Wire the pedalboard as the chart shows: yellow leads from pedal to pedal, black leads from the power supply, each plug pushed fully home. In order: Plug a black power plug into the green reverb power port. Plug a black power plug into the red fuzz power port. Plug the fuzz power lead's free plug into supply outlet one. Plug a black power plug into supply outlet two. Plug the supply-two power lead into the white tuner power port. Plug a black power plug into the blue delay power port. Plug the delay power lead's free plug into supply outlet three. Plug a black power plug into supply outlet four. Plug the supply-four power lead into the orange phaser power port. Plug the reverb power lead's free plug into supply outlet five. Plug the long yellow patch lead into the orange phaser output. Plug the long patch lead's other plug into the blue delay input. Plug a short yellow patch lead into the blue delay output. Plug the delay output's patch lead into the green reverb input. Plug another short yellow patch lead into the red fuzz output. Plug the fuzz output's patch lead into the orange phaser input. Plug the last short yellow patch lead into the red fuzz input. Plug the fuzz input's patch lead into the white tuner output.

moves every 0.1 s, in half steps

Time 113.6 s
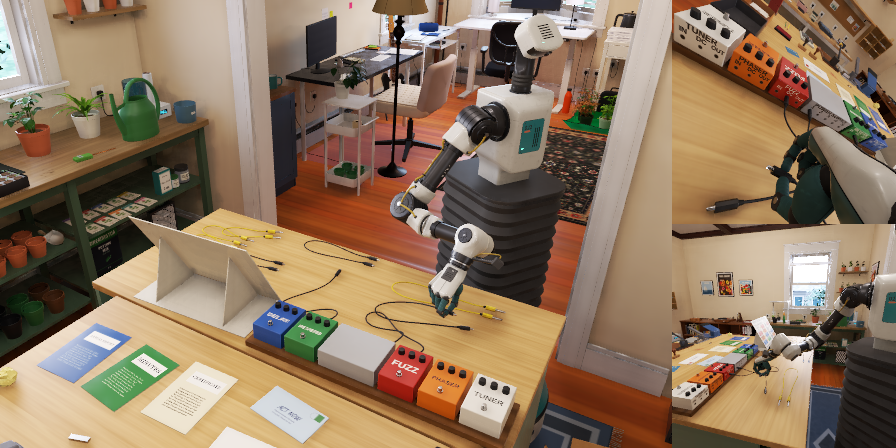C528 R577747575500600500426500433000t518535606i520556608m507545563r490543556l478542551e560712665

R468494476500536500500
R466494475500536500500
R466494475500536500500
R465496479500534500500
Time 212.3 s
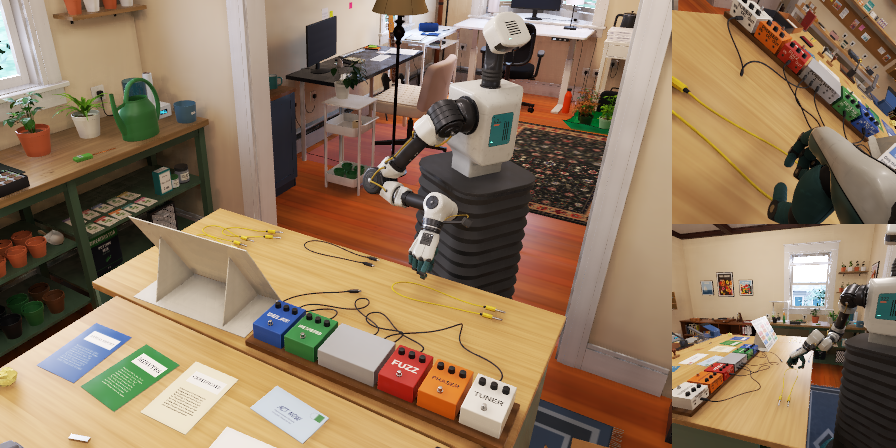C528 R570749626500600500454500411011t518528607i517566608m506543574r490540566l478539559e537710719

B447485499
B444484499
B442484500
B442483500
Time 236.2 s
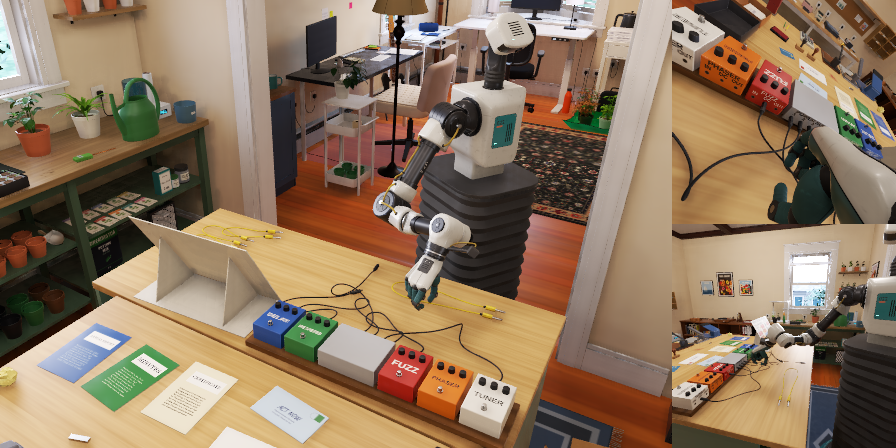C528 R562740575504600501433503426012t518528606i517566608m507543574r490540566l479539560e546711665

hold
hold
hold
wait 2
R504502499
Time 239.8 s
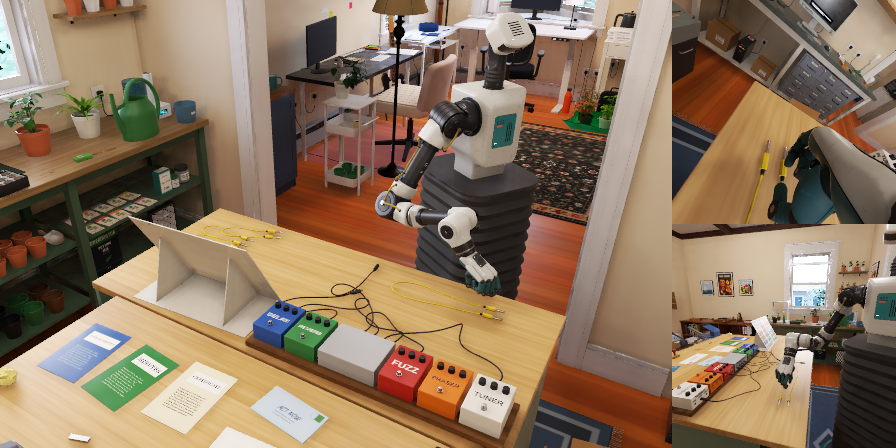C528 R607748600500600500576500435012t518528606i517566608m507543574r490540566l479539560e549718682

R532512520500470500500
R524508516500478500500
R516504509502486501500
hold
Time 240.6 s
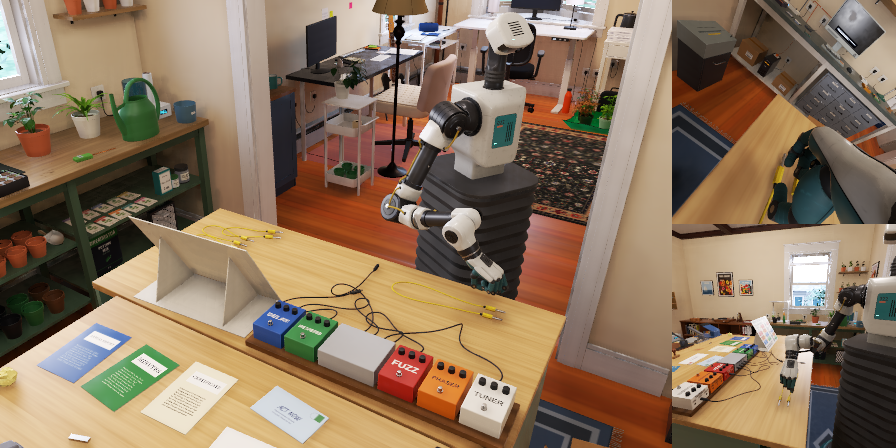C528 R612750604500600500588500452012t518528606i517566608m507543574r490540566l479539560e553720682

hold
hold
B499499500
B496497500
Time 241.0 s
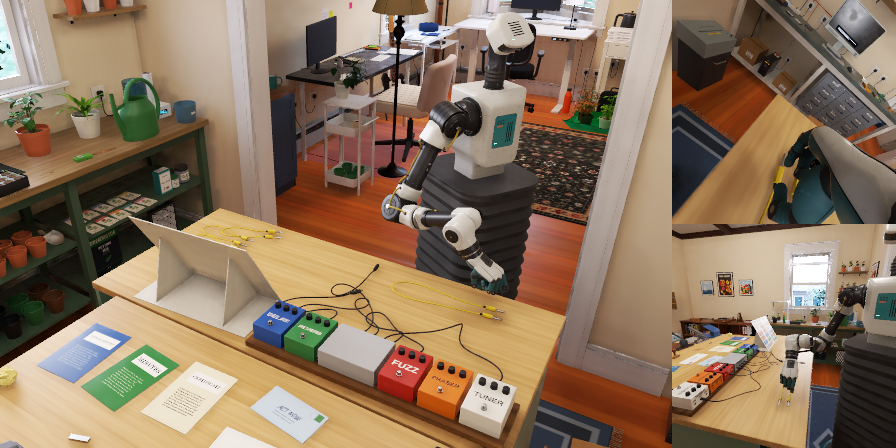C528 R612750604500600500588500452012t518528606i517566608m507543574r490540566l479539560e553720682

B491494500
B486491500
B481488500
B476485500
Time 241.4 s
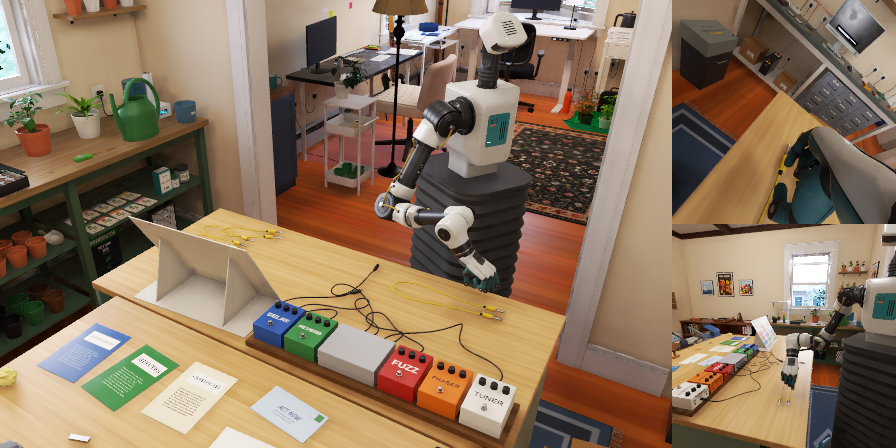C528 R608750607500600500588500452012t518528606i517566608m507543574r490540566l479539560e548720685

B471482500
B468479500
B465477500
B462475500
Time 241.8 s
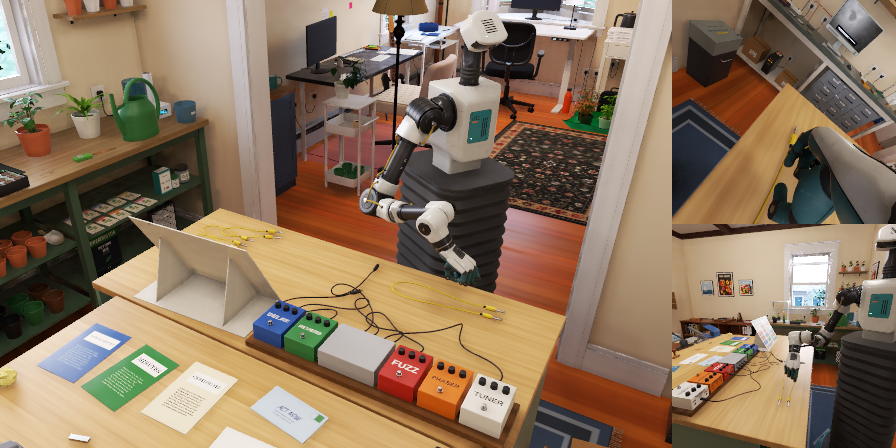C528 R593750616500600500588500452012t518528606i517566608m507543574r490540566l479539560e535720693

B459474499
B457473499
B455472500
B455471500
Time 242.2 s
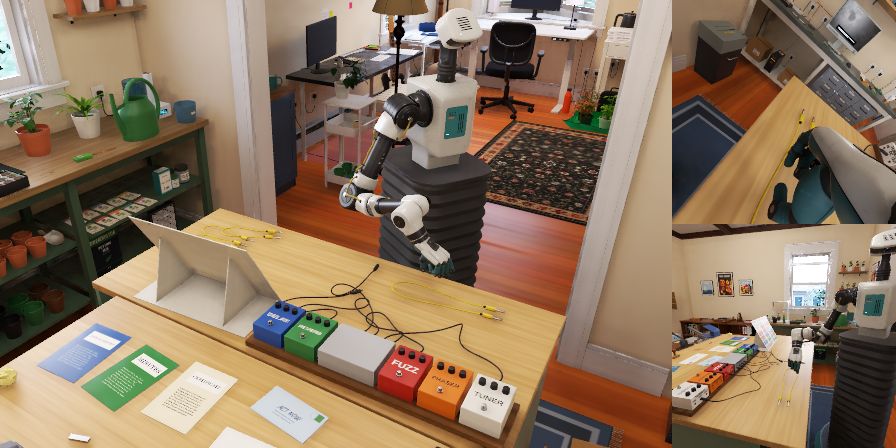C528 R577750626500600500588500452012t518528606i517566608m507543574r490540566l479539560e518720704

B455471500
B455471500
B456472500
B458473499
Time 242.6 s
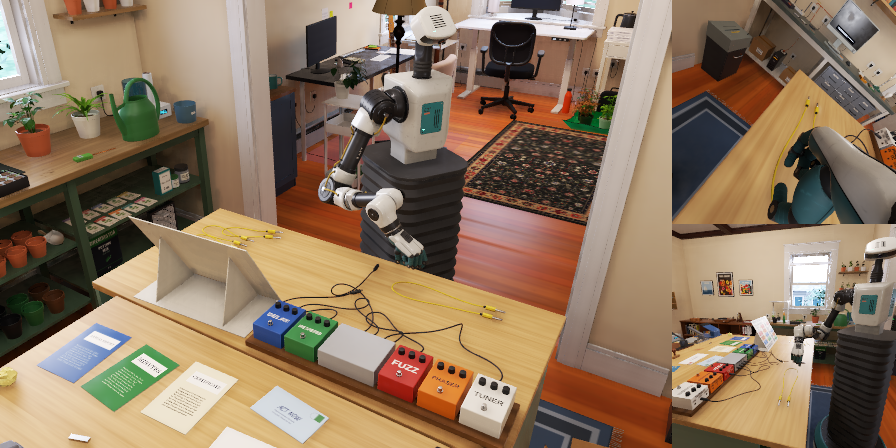C528 R559750638500600500588500452012t518528606i517566608m507543574r490540566l479539560e500720715

B461475499
B463476500
B466478500
B469480500
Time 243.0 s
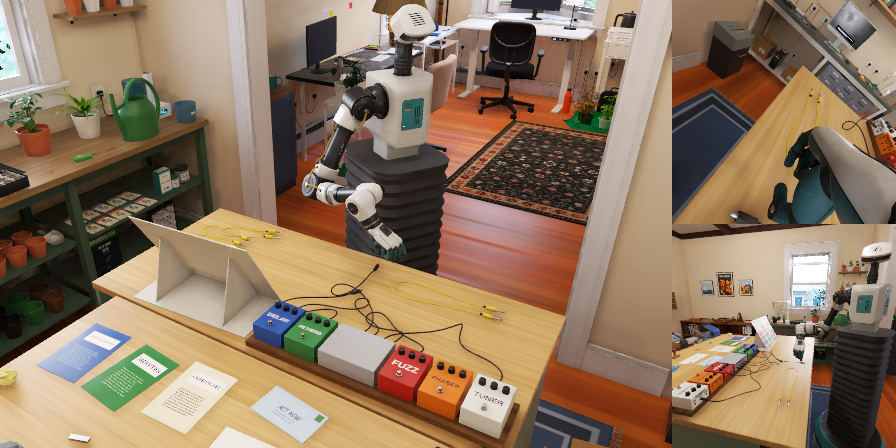C528 R543750648500600500588500452012t518528606i517566608m507543574r490540566l479539560e485720725

B474483500
B479486500
B483490500
B488493500
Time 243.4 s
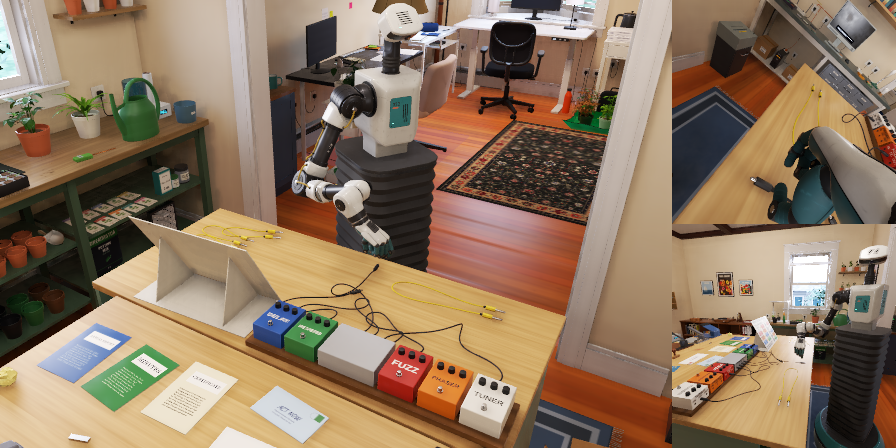C528 R533750654500600500588500452012t518528606i517566608m507543574r490540566l479539560e475721731

B493496500
hold
hold
hold
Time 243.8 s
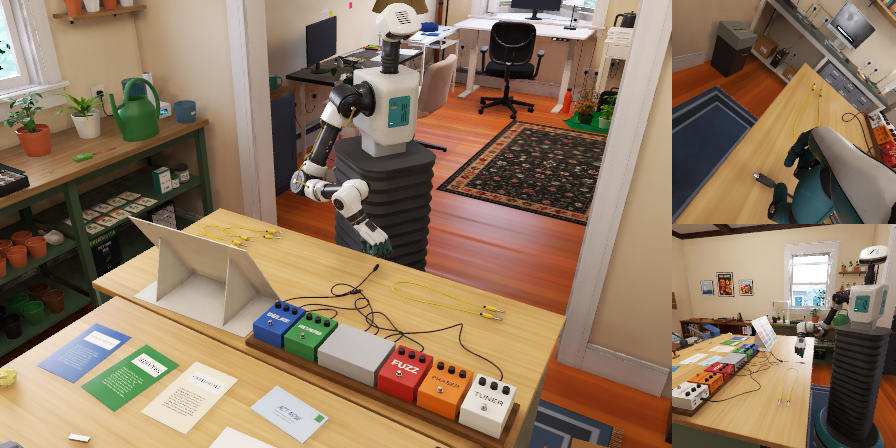C528 R532750655500600500588500452012t518528606i517566608m507543574r490540566l479539560e474720732

hold
hold
R502504501t500501500i500499500
R502508501500498500500t500503499i500498499r500500499l500500499
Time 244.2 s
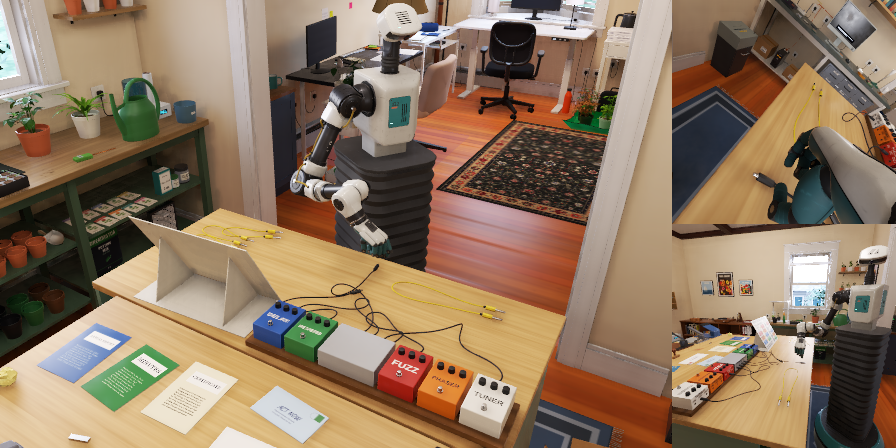C528 R532750655500600500588500452012t518528606i517566608m507543574r490540566l479539560e473720732

R502514501t499500500i500499500r499500500l499500500
R502518499500496500500t500502499i500498499m500500499r500500499l500500499
R502524499500496500500t500500501i500500501m500500501r500500501l500500501
R502526499500494500500
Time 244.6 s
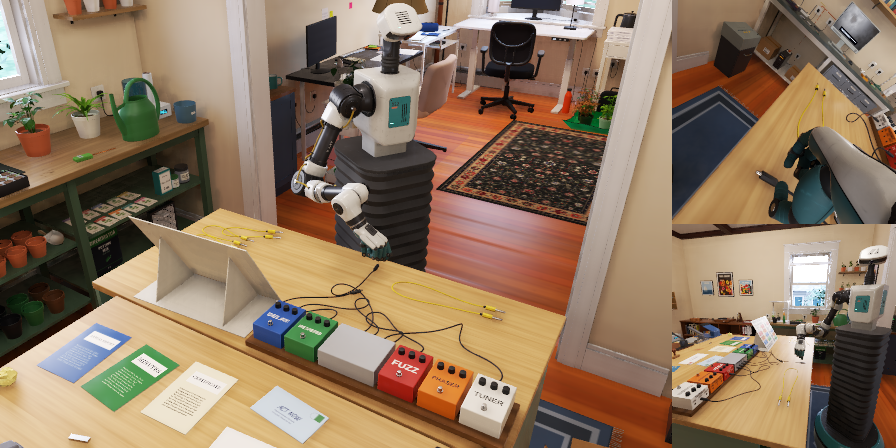C528 R532754654500600500589500454009t517530606i518564608m507543574r490540566l479539559e474721732

R502528501500494500500t500499500m500500501
R502528501
R502528501499496502500
R504528501
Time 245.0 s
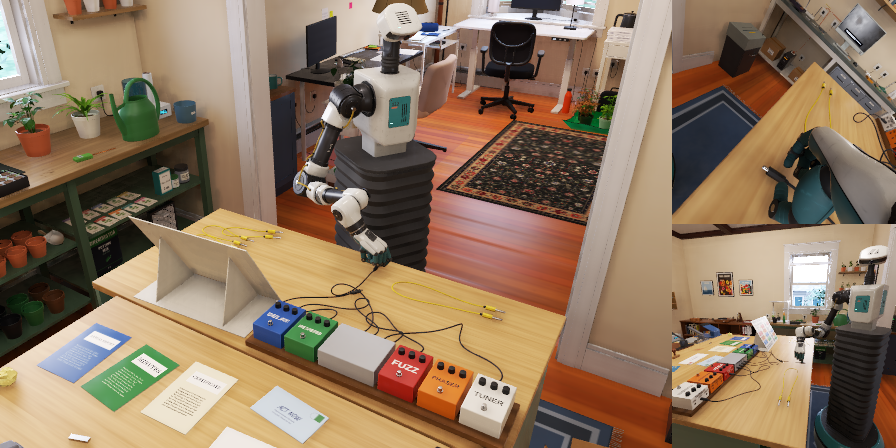C528 R532758654500600500590500457010t517529606i518565608m507543575r490540567l479539560e476722733

R504526501
R502522501
R500516500
R502512499
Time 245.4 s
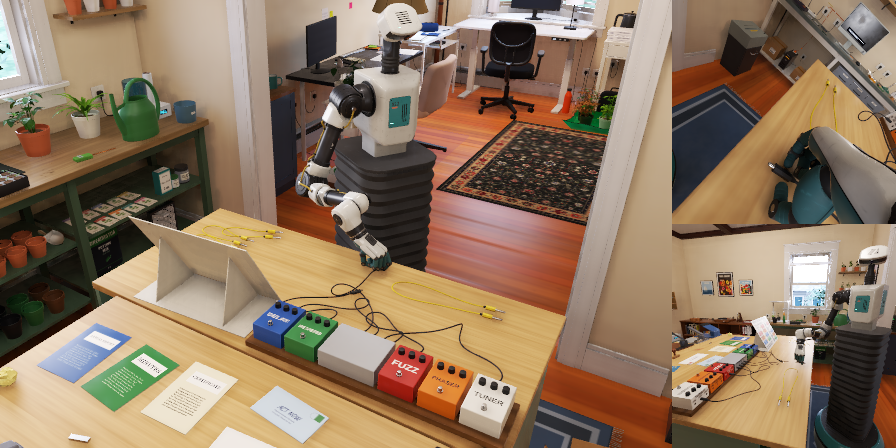C528 R532762654499600500591501457010t517529606i518565608m507543575r490540567l479539560e478723734

hold
hold
hold
Rt500504501i500495500
hold
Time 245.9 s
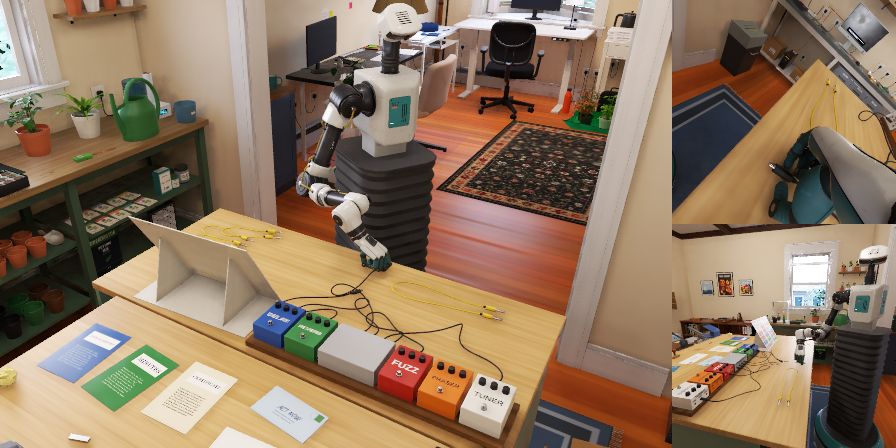C528 R532763654500600500590500457007t517531606i518562608m507543575r490540567l479539560e478723734

Rt500504500i501495500
Rt500503500i501495500
Ri501495500
Rt500502500i500495500
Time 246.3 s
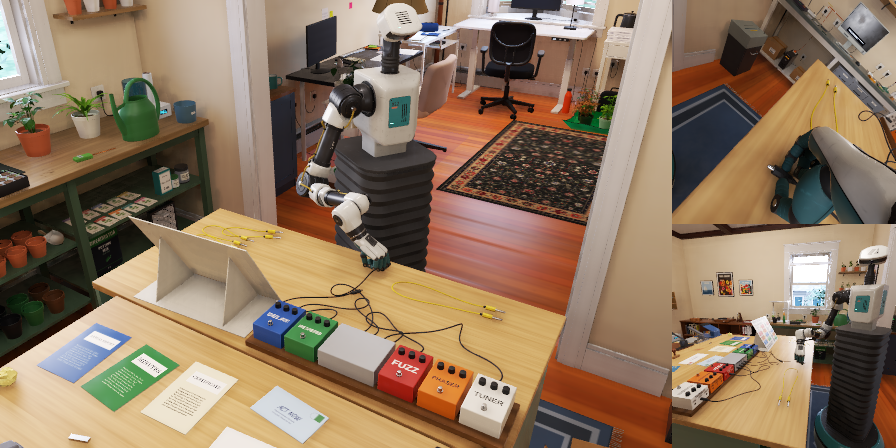C528 R532763654500600500590500457002t517534607i519557609m507543575r490540567l479539560e478723734

Rt500499499i500498499m500500499r500500499l500500499
Rt501502497i501497497m500500497r500500497l500500497
hold
Rt501505498i501496498m500500497r500500497l501500497
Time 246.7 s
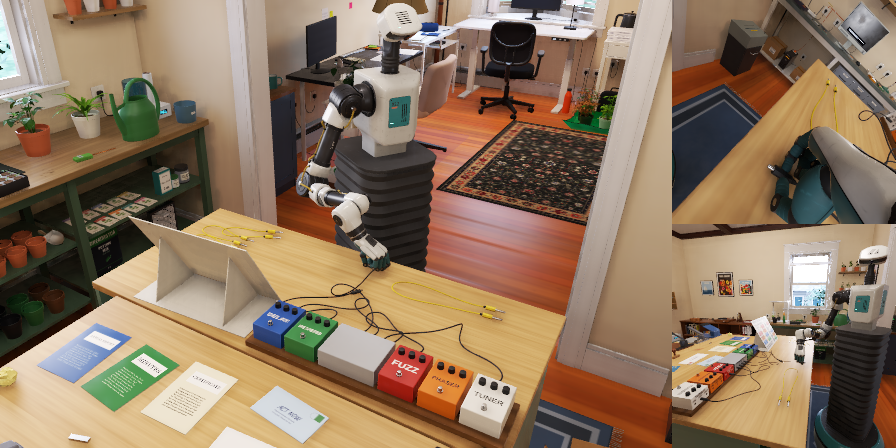C528 R532763654500600500590501457001t518534605i519557607m507543572r490540564l479539557e478723734

R502502501t500503499i500496499m500500497r500500497l501501498
Rm500500497r500500497l501501498
Rm500500497r500500497l500500498
Rm500500497r500500497l500500498
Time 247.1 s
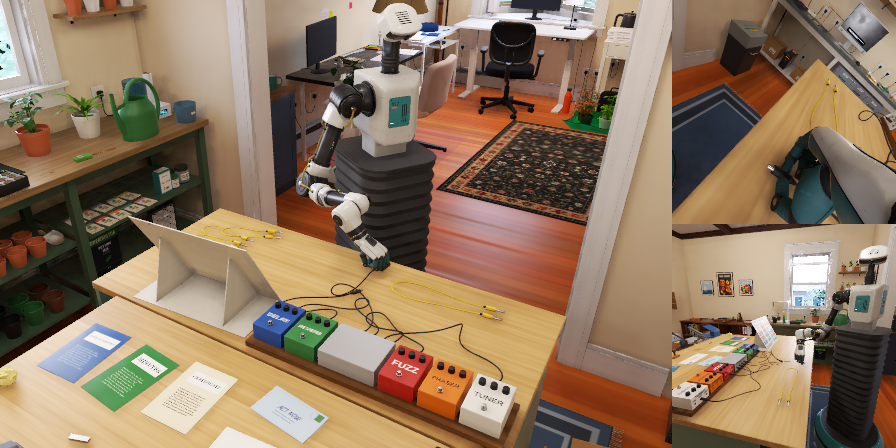C528 R532763654500600500590500457001t518534606i518556608m507543568r490540560l479540555e478723735

hold
Rm500500497r500501498l500501498
R502500501t500505498i501494497m500501498
R502496501t500506497i501493496m500501498r500501498l500501498
R502492501t500507497i501492496m500501498
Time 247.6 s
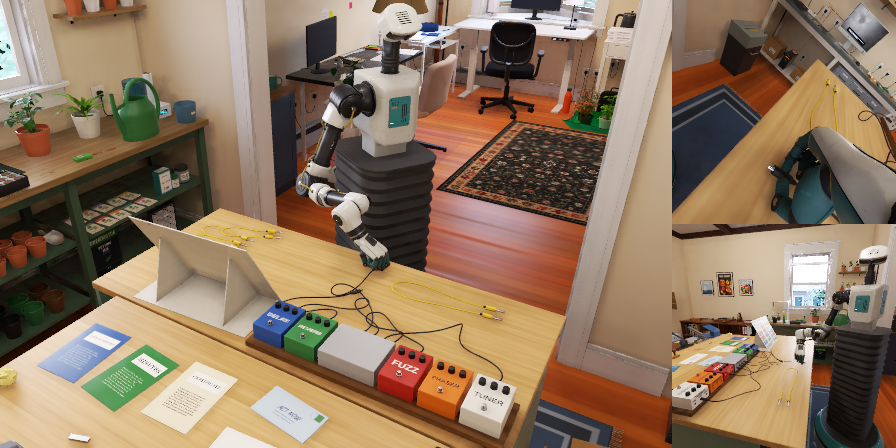C528 R532763654500600500590500457001t518534606i519556608m507544565r490541558l479541552e478723734

R502486501r500501498
R502482501
R502480501
R502482501r499501499
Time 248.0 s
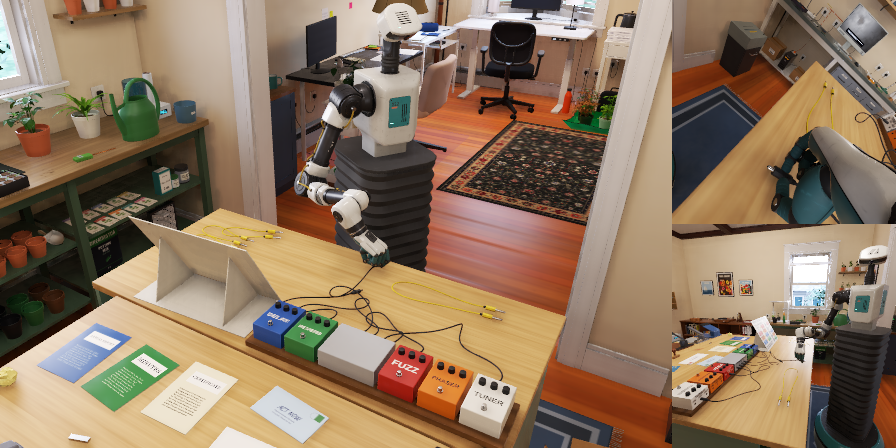C528 R532760654500600500590500457001t517534606i519556608m507545563r490542556l478541551e476722734

R502482501
R502480501
R502478501
R502478499
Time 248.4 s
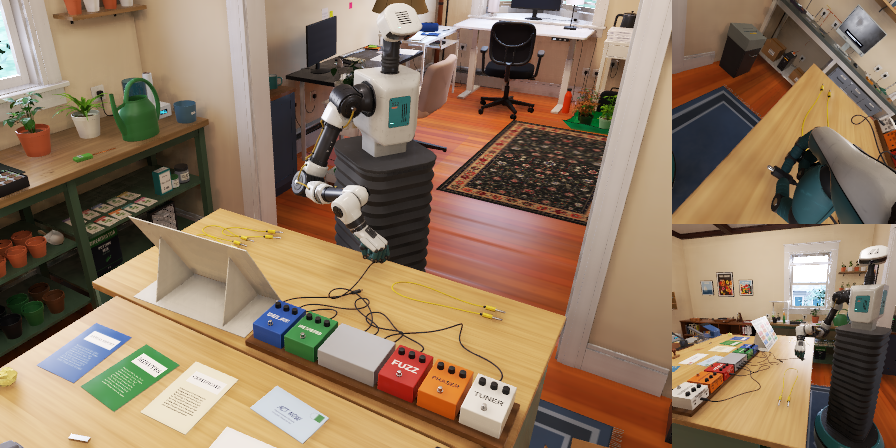C528 R532755654500600500590500457001t517534606i519556608m507545563r490542556l478541551e474721732

R502480499
R502486501
R502490501
R502496501
